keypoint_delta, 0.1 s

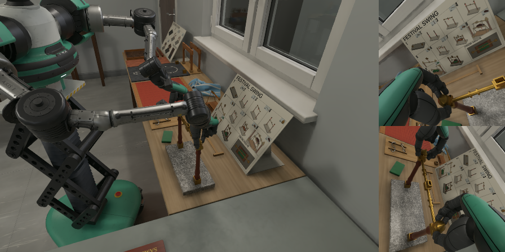R 37 475 581, 0 100 0, 32 1 95, 19, tips 15 29 124, 24 63 126, 6 63 125, -10 41 66, -21 39 59. L -35 475 789, 0 100 0, -86 0 -51, 20, tips 15 -29 125, 24 -64 126, 7 -64 125, -10 -40 66, -21 -39 60. Base. Camera 697, 1 58 82, 100 -1 0

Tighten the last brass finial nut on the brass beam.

R499500500502500518499500481t503521493i499490496m499490496r500500497l501500498 L499501500515499514488499486t502480493i498510496m499507496r500500497l500500498 B500500500
